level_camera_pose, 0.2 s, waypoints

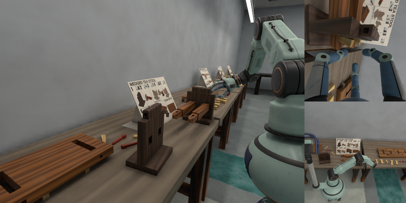R 412 208 1129, -84 52 18, -32 -73 60, 41, tips 0 -29 147, 25 14 147, -24 14 146. Base. Camera 399, 1 25 97, 100 -4 0
R603552532416552518468427560041t500500500i500500500m500500500 B500500500

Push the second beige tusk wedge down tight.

R603549538416552517467428561062t500486500i512507500m487507500
